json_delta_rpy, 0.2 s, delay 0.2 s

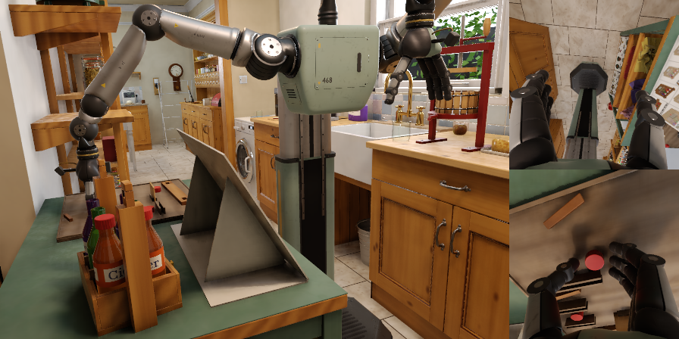R -16 -778 882, 1 0 -100, -99 16 -1, 46, tips 0 -32 145, 23 31 147, 0 31 147, -23 30 147. L 483 -42 1176, 0 0 -100, 0 -100 0, 126, tips 0 76 145, 23 -74 147, 0 -74 147, -23 -74 147. Base. Camera 1169 -717 1227, -91 35 -23, 37 93 -5

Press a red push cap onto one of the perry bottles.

{"right": {"grip": 0.09, "index": {"index_x": 0.0, "index_y": -8.0, "index_z": -1.4}, "middle": {"middle_x": 0.0, "middle_y": -5.5, "middle_z": -0.7}, "ring": {"ring_x": 0.0, "ring_y": -6.8, "ring_z": -0.6}}}
